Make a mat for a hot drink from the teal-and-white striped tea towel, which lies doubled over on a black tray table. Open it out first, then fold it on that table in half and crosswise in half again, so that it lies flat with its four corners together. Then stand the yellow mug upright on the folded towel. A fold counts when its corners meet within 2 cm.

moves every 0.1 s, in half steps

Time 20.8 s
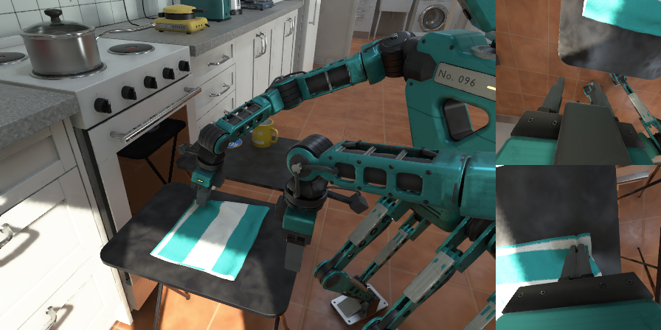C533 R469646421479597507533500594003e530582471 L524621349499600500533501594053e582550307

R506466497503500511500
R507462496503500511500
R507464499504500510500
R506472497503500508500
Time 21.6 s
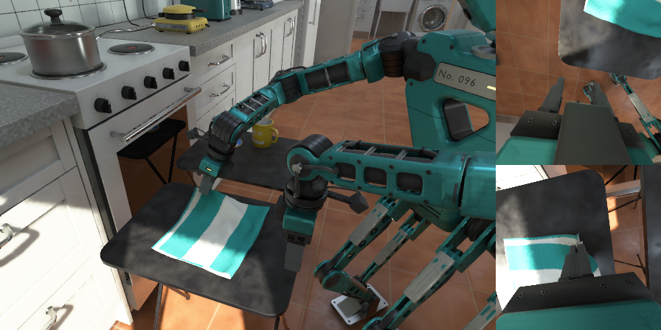C533 R471636420468594511533500594003e530579475 L524621349499600500533501594053e582550307

R497508503499500496500
R493518504496500493500
R491528506494500489500
R490534507494500486500
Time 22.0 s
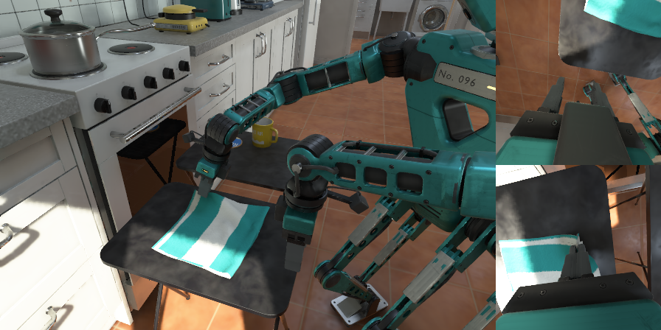C533 R470639421473596509533501594003e530580474 L524621349499600500533501594053e582550307

R490534504496500487500
R490528499497500492500
R492522494499500496500
R493516490
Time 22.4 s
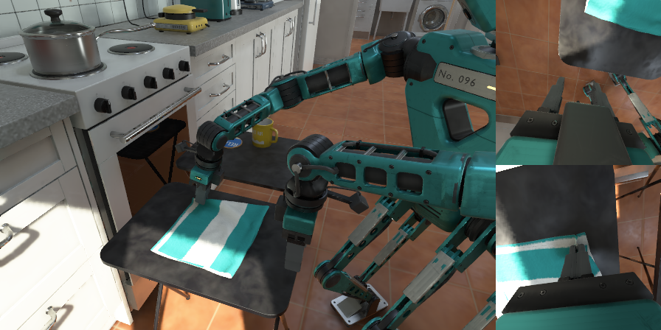C533 R468645421480598507533500594003e530582470 L524621349499600500533501594053e582550307

R494512491
R497508494
hold
hold
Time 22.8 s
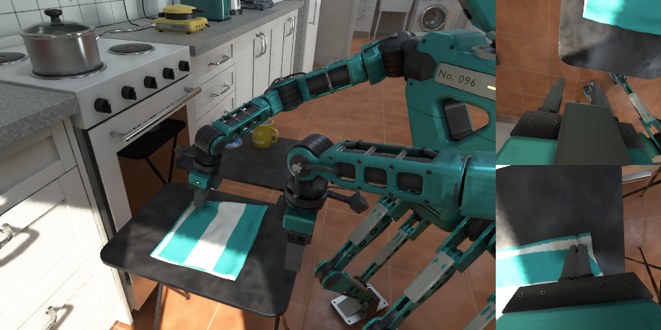C533 R467647420480598507533500594003e530582468 L524621349499600500533501594053e582550307

R500504500500500500533
hold
hold
hold
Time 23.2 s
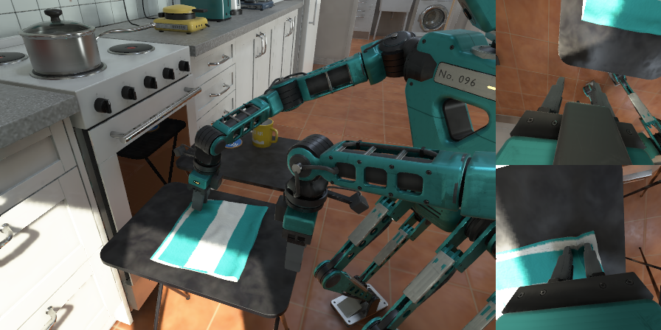C533 R467648420480598507533500594028e530583467 L524621349499600500533501594053e582550307

hold
hold
hold
hold
R500498503501508501500
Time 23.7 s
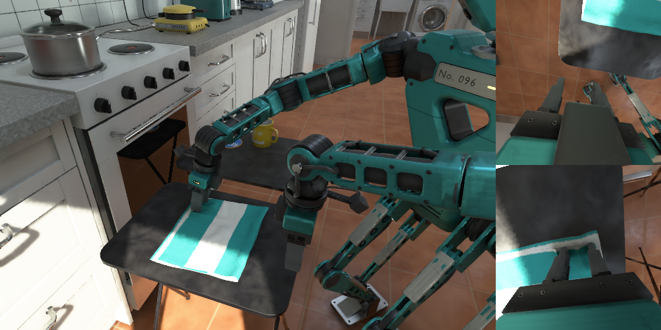C533 R467647420480598507534500594036e530583467 L524621349499600500533501594053e582550307

R500494503503514503500
R501486501503522506500
R501482501504528507500
R501480504506532509500
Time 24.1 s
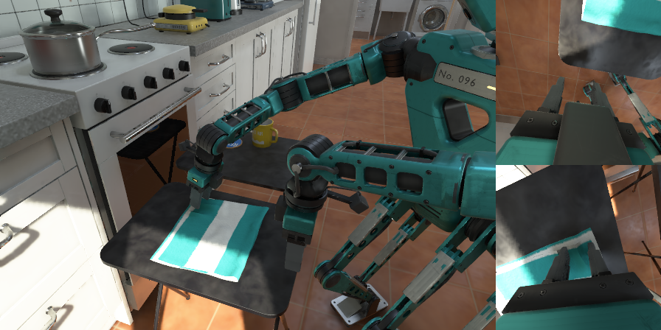C533 R467644420478596514551500586036e529582467 L524621349499600500533501594053e582550307

R503480503504534507500
R503480503504532507500
R503482503506530506500
R503486503506524506500
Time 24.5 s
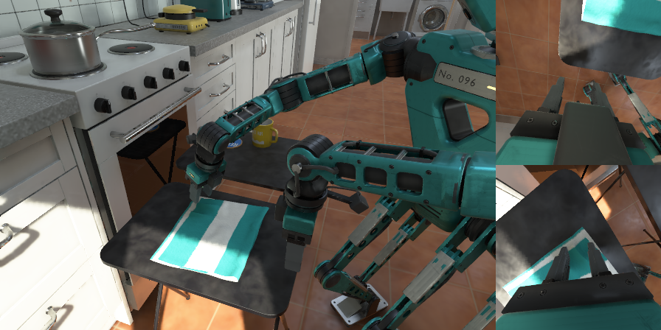C533 R468640421477595523570500572036e529582465 L524621349499600500533501594053e582550307

R501490501503516506500
R501494501501508501500
hold
R500500500500500500500
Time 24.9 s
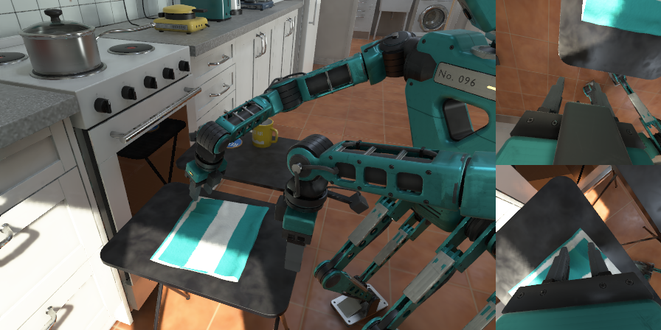C533 R468639421477594525574500568036e528581464 L524621349499600500533501594053e582550307

hold
R499502501500500500486
R496506504
R490512507501500499500
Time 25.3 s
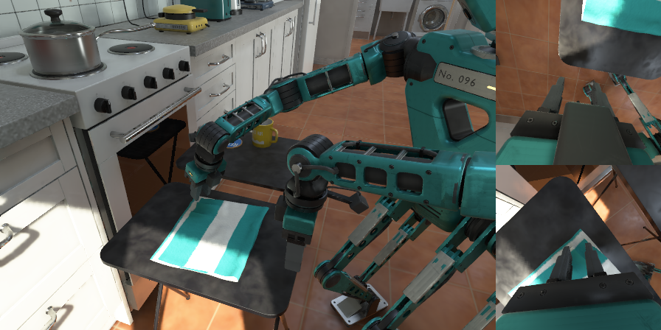C533 R468640422477594525574500568023e528582464 L524621349499600500533501594053e582550307

R483518511
R479520515501500499500
R482522515503500497500
R486520511
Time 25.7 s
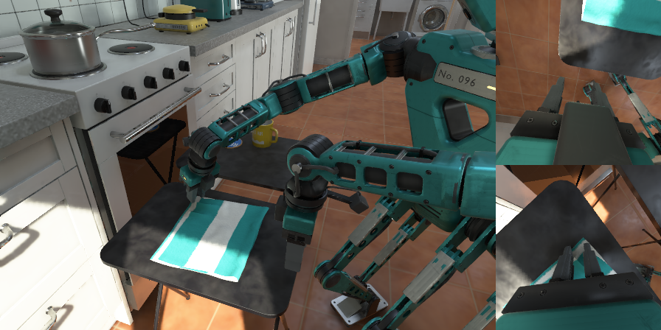C533 R464645425479594527574497567022e528582461 L524621349499600500533501594053e582550307

R490518507
R496516504
R500512500
R500508500
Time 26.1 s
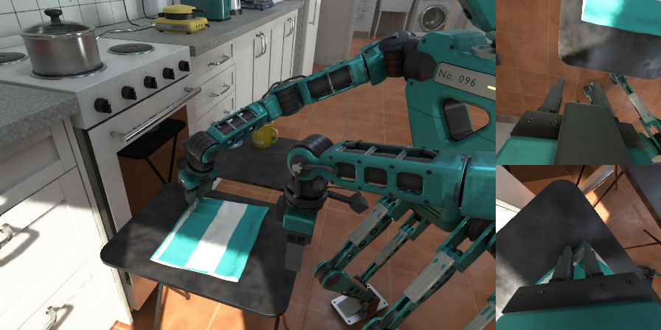C533 R462647426479594527574498567022e528583459 L524621349499600500533501594053e582550307

hold
hold
R507506504500500500540
R513506510499500501540
R514508514499500501540
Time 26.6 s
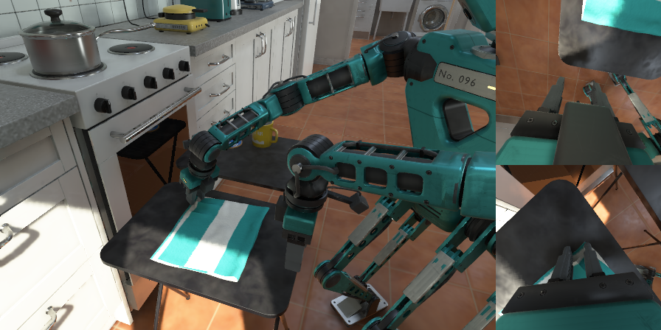C533 R464647426478594526574499568029e529583461 L524621349499600500533501594053e582550307

R514508514499500501537 L500500500
R516508513
R513508513
R508508509
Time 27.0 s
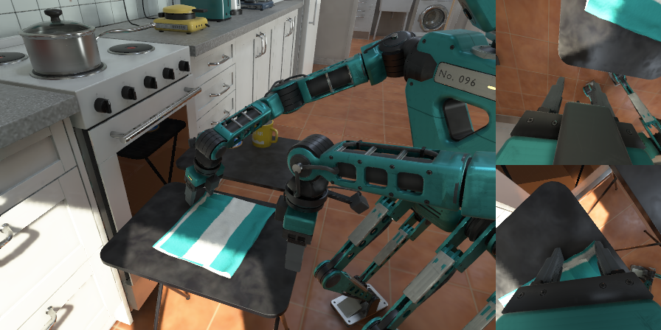C533 R466647429477594526573500568062e530584466 L524621349499600500533501594053e582550307

hold
hold
hold
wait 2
R501498501
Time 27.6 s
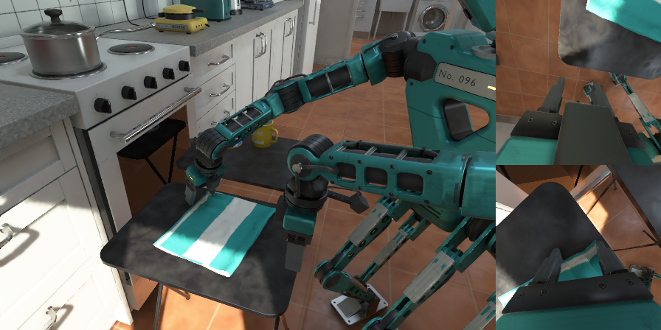C533 R467647429477594526574499568066e530584467 L524621349499600500533501594053e582550307

R503488503499498499500
R507486499496488496500
R514488494493478493500
R517494494492474491500
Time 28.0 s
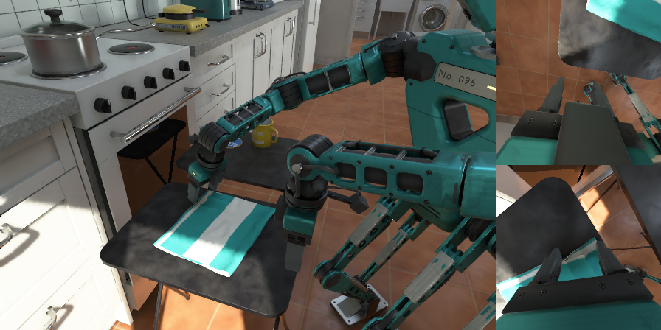C533 R469645429478596520565499576066e530583470 L524621349499600500533501594053e582550307

R517494494493472490500
R517494494493472490500
R517492494492472489500
R518492493492472489500
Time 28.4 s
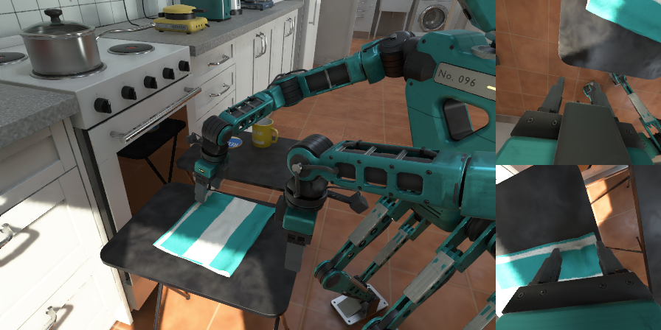C533 R473643427483598510547499588066e531582475 L524621349499600500533501594053e582550307

R517494494493474490500
R510496496496484496500
R503500500499496499500
hold
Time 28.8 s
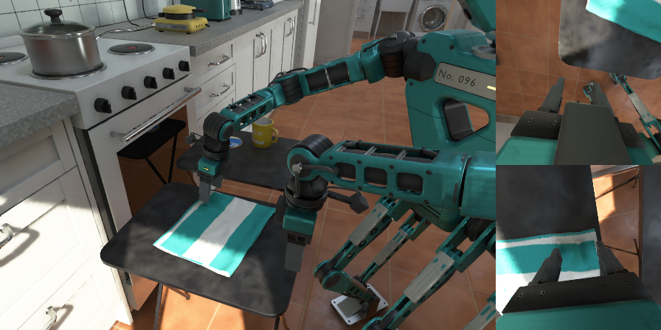C533 R475642427485599506538500592066e532581478 L524621349499600500533501594053e582550307

R500500500
R500500500500500500474
R500504500499498499500
R501510501500496497500
R501514501500494497500
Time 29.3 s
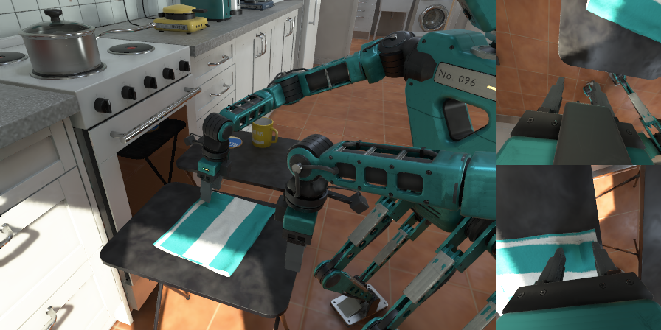C533 R475643427486599505537500593048e532582477 L524621349499600500533501594053e582550307

R501516501499494496500
R501516501
R501512501499498499500
R500508500
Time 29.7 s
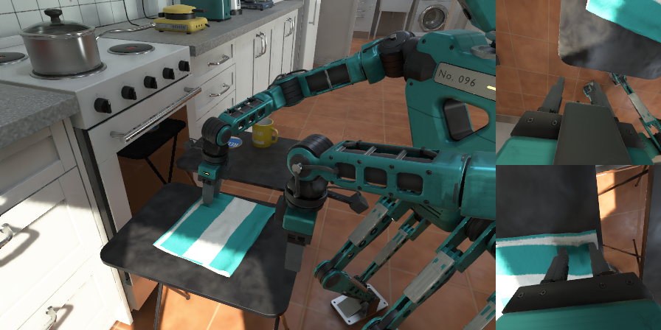C533 R475647427488599504534500594040e532583477 L524621349499600500533501594053e582550307

R500506500
hold
hold
hold
R499500501500500500490
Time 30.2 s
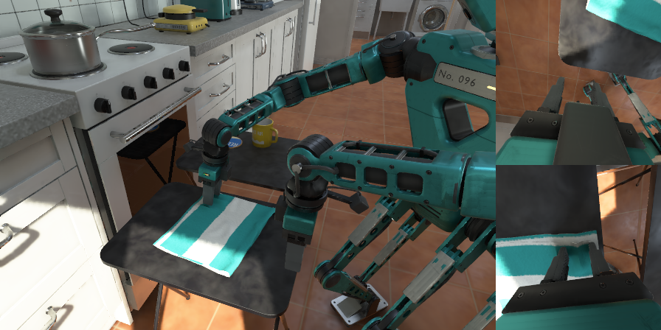C533 R475647427488599504534500594040e533583477 L524621349499600500533501594053e582550307

R499500501500500500490
R499500499500500500490
R499500499500500500490
R500500500500500500490
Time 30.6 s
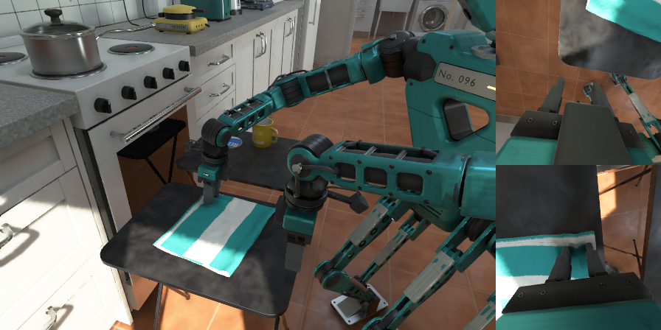C533 R475648427489599504534500594029e532583477 L524621349499600500533501594053e582550307

R500500500500500500490
R500500500500500500490
R501500499500500500490
R501500499500500500490
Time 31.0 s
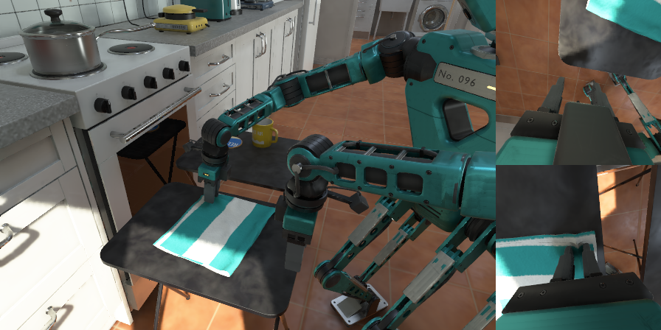C533 R475647427489599504534500594020e532583477 L524621349499600500533501594053e582550307

hold
hold
R500500500500500500493
R500500500500500500495
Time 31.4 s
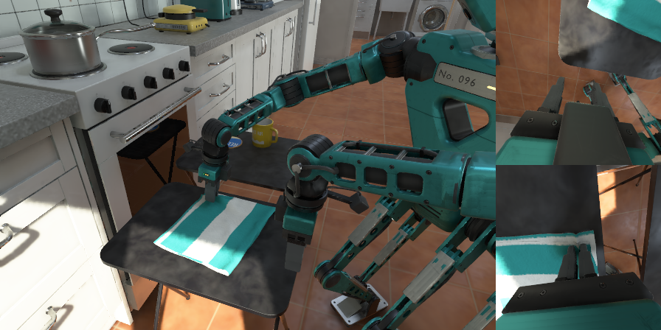C533 R475647427489599504534500594007e532583477 L524621349499600500533501594053e582550307

hold
hold
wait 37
R497500497500500500533
R497500494
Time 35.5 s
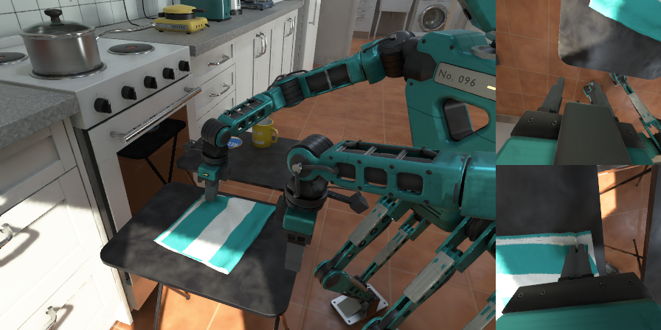C533 R475647427489599504534500594004e532583476 L524621349499600500533501594053e582550307

R497500492
R497500492
R497500492
R497500492
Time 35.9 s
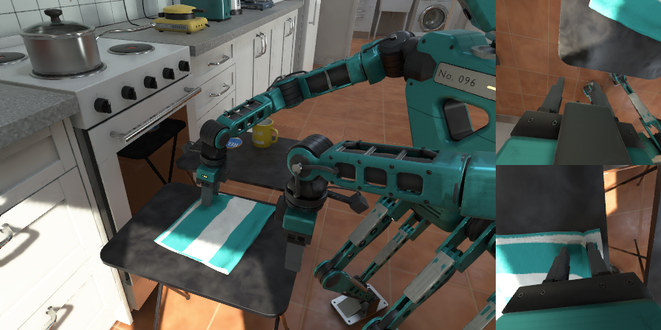C533 R474647425489599504534500594036e532583475 L524621349499600500533501594053e582550307

hold
hold
hold
R499498501500506503490
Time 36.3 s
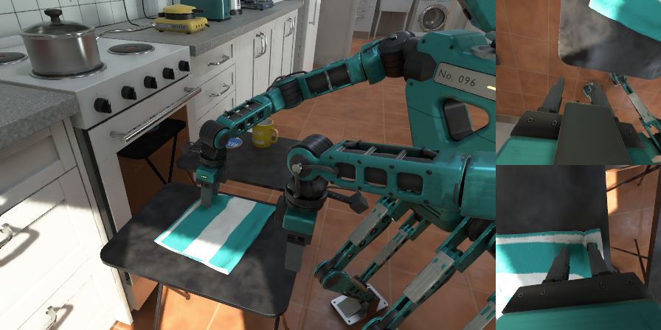C533 R474647424488599504534500594036e532583474 L524621349499600500533501594053e582550307

R497496503503514506490
R497492503506522509490
R497490503508528511488
R496488504510530513500
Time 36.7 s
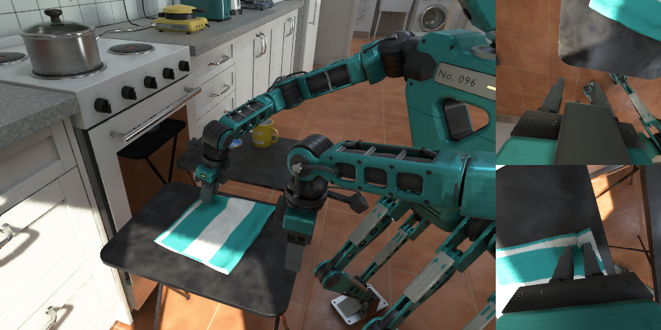C533 R473646425483598510548499588022e532583474 L524621349499600500533501594053e582550307

R496488504510532513500
R494488506508532511500
R496488504507530513500
R497490503507524510500
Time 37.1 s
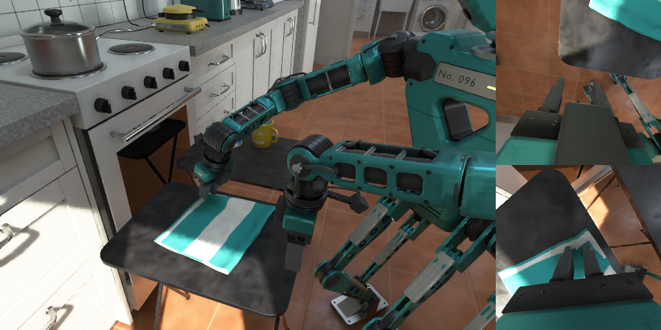C533 R472643426477595522570500572022e531583471 L524621349499600500533501594053e582550307

R499494501504516507500
R499498501503510503500
hold
R500500500500500500500
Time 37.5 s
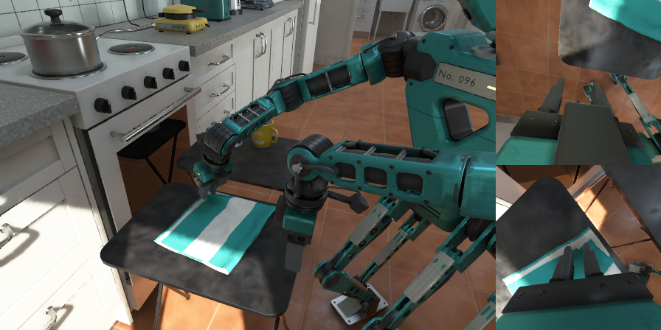C533 R472642426477594525574500567022e531584469 L524621349499600500533501594053e582550307

R500500500
R500500500500498500500
R500500500501494496500
R500498500504490490500
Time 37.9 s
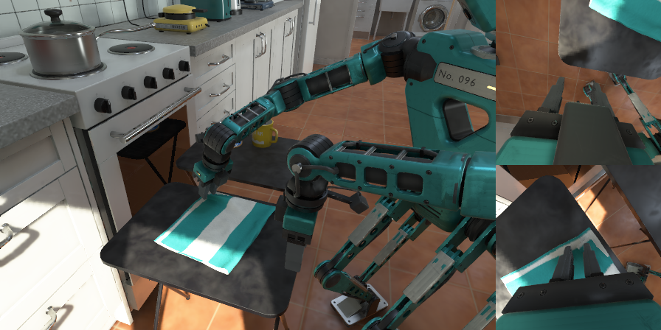C533 R472642426478594525572498570022e530583469 L524621349499600500533501594053e582550307

R500498497507482484500
R500498497509476480500
R499496499509476480500
R500496497510476479500
